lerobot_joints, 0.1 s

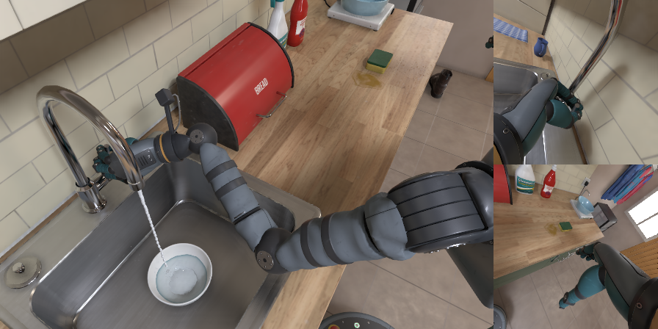R joints 122 66 -83 125 -93 98 -113, 384 -220 1192, 0 1 -100, 98 -18 -1, 96, tips 15 -12 123, 21 106 124, 4 106 125, -13 107 122, -28 104 102. L joints 19 35 20 85 -35 -71 131, 438 642 1045, 69 62 -38, 66 -75 -2, 0, tips 13 -37 123, 21 -47 124, 5 -54 125, -13 -52 122, -28 -49 109. Torso joints 777. Camera -115 477 1582, 63 -17 -76, -24 -97 2
{"right_j1.pos": 122.1, "right_j2.pos": 66.3, "right_j3.pos": -83.1, "right_j4.pos": 125.1, "right_j5.pos": -92.7, "right_j6.pos": 98.4, "right_j7.pos": -113.3, "right_grip.pos": 100, "right_thumb_x.pos": 14.9, "right_thumb_y.pos": -12.0, "right_thumb_z.pos": 123.1, "right_index_x.pos": 21.1, "right_index_y.pos": 105.6, "right_index_z.pos": 124.2, "right_middle_x.pos": 3.9, "right_middle_y.pos": 106.3, "right_middle_z.pos": 125.3, "right_ring_x.pos": -12.5, "right_ring_y.pos": 106.7, "right_ring_z.pos": 121.6, "right_little_x.pos": -28.2, "right_little_y.pos": 104.3, "right_little_z.pos": 102.2, "left_j1.pos": 18.5, "left_j2.pos": 34.6, "left_j3.pos": 20.1, "left_j4.pos": 84.7, "left_j5.pos": -34.7, "left_j6.pos": -71.3, "left_j7.pos": 131.2, "left_grip.pos": 0, "left_thumb_x.pos": 13.0, "left_thumb_y.pos": -36.9, "left_thumb_z.pos": 123.1, "left_index_x.pos": 21.1, "left_index_y.pos": -46.7, "left_index_z.pos": 123.9, "left_middle_x.pos": 4.6, "left_middle_y.pos": -54.3, "left_middle_z.pos": 124.6, "left_ring_x.pos": -13.2, "left_ring_y.pos": -52.4, "left_ring_z.pos": 121.5, "left_little_x.pos": -28.0, "left_little_y.pos": -49.3, "left_little_z.pos": 109.5, "t1.pos": 777.3}

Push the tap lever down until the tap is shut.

{"right_j1.pos": 122.1, "right_j2.pos": 66.3, "right_j3.pos": -83.1, "right_j4.pos": 125.1, "right_j5.pos": -92.7, "right_j6.pos": 98.4, "right_j7.pos": -113.3, "right_grip.pos": 100, "right_thumb_x.pos": 14.9, "right_thumb_y.pos": -12.0, "right_thumb_z.pos": 123.1, "right_index_x.pos": 21.1, "right_index_y.pos": 105.6, "right_index_z.pos": 124.3, "right_middle_x.pos": 3.9, "right_middle_y.pos": 106.3, "right_middle_z.pos": 125.3, "right_ring_x.pos": -12.6, "right_ring_y.pos": 106.7, "right_ring_z.pos": 121.6, "right_little_x.pos": -28.2, "right_little_y.pos": 104.3, "right_little_z.pos": 102.2, "left_j1.pos": 21.3, "left_j2.pos": 35.7, "left_j3.pos": 19.9, "left_j4.pos": 82.8, "left_j5.pos": -32.0, "left_j6.pos": -72.2, "left_j7.pos": 127.8, "left_grip.pos": 0, "left_thumb_x.pos": 14.0, "left_thumb_y.pos": -53.8, "left_thumb_z.pos": 116.9, "left_index_x.pos": 20.6, "left_index_y.pos": -43.0, "left_index_z.pos": 122.3, "left_middle_x.pos": 4.7, "left_middle_y.pos": -48.9, "left_middle_z.pos": 122.0, "left_ring_x.pos": -11.6, "left_ring_y.pos": -45.0, "left_ring_z.pos": 118.6, "left_little_x.pos": -27.9, "left_little_y.pos": -49.1, "left_little_z.pos": 109.5, "t1.pos": 777.4}
